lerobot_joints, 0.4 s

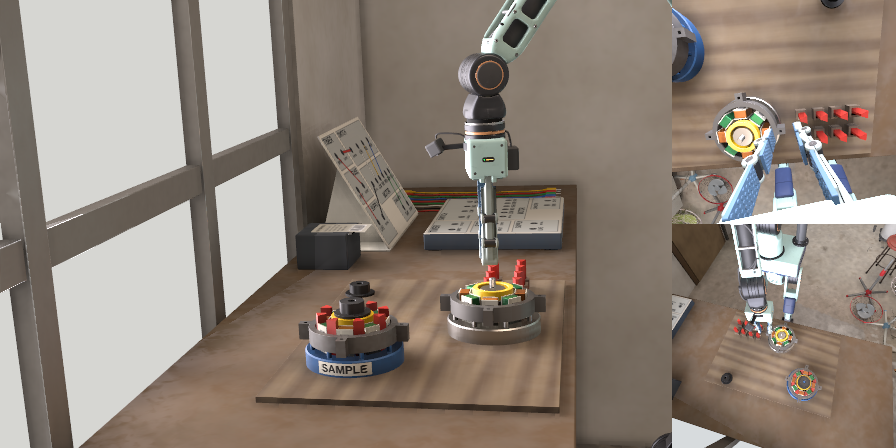R joints -1 26 15 118 -11 37 12, 438 98 122, 0 0 -100, 19 -98 0, 34. Torso joints 380. Base. Camera 272 1652 495, 26 -95 -20, -97 -25 -6
{"j1.pos": -0.5, "j2.pos": 26.3, "j3.pos": 15.2, "j4.pos": 118.4, "j5.pos": -10.9, "j6.pos": 36.6, "j7.pos": 12.1, "grip.pos": 25, "t1.pos": 379.9, "forward.pos": 0.0, "left.pos": 0.0, "turn_left.pos": 0.0}

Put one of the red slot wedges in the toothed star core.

{"j1.pos": 0.8, "j2.pos": 31.3, "j3.pos": 10.4, "j4.pos": 118.9, "j5.pos": -10.6, "j6.pos": 30.8, "j7.pos": 16.7, "grip.pos": 18, "t1.pos": 379.9, "forward.pos": -0.1, "left.pos": 0.0, "turn_left.pos": 0.0}
